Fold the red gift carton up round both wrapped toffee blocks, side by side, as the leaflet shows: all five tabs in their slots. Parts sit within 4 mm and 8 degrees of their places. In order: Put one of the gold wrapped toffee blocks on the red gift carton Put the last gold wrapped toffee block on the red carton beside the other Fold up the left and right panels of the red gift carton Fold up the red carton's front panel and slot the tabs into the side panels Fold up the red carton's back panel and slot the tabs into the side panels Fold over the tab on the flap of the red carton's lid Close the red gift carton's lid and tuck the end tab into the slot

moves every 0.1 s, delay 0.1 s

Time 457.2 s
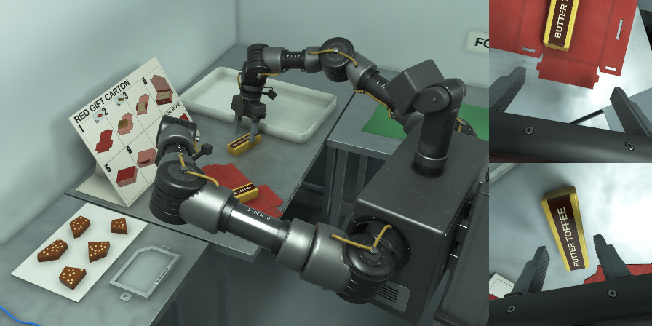C537 R497749618485598485570500429061e564671598 L472743529535591521551500414110e464671454

R500511500500500500495
R500508500
R500505499
R500502499500500500505
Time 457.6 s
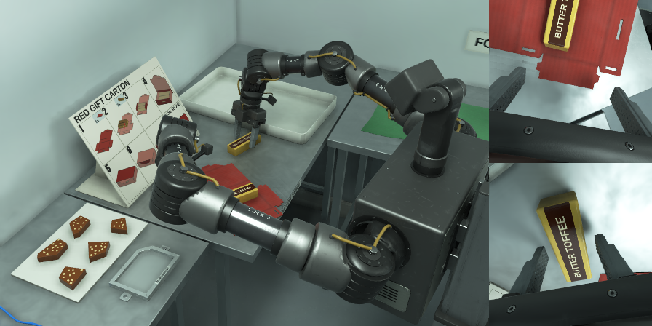C537 R497754618485598485570500429061e564674599 L472743529535591521551500414110e464671454

R501501500
hold
R500500500
hold
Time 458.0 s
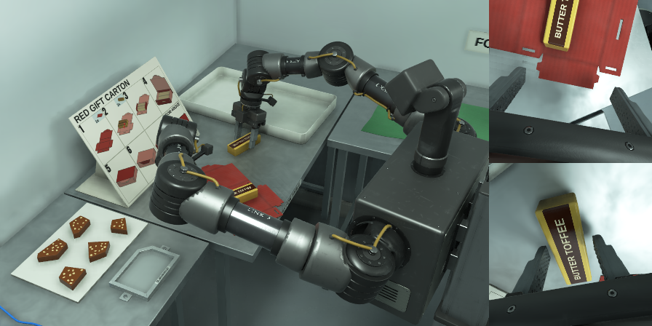C537 R497754618485598485570500429056e564674599 L472743529535591521551500414110e464671454

hold
R500500500500500500472
hold
hold
hold
